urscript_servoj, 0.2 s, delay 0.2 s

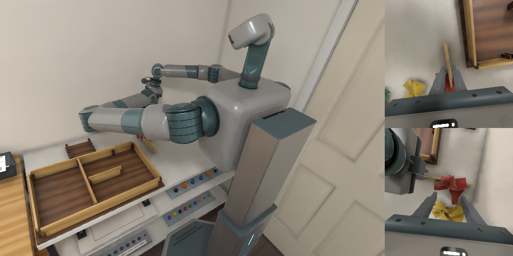R joints 82 11 -88 70 -91 77 -32, 695 40 172, -1 21 -98, 100 2 0, 73. L joints 68 28 -85 99 70 -88 68, 579 109 72, -1 0 -100, 4 100 0, 21. Torso joints 798. Base. Camera -352 576 855, 63 -55 -56, -59 -80 12
servoj([1.4339, 0.1877, -1.5406, 1.2263, -1.5879, 1.3518, -0.5661]) # right
rq_move(110) # right
servoj([1.1858, 0.4968, -1.4841, 1.7354, 1.2231, -1.5278, 1.1937]) # left
rq_move(213) # left
set_torso([0.798])
set_base([0.000, 0.000, 0.0000])

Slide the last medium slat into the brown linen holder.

servoj([1.3778, 0.1550, -1.5645, 1.1742, -1.6239, 1.2988, -0.5739]) # right
rq_move(115) # right
servoj([1.1855, 0.4974, -1.4840, 1.7368, 1.2220, -1.5271, 1.1944]) # left
set_base([0.000, 0.000, 0.0003])
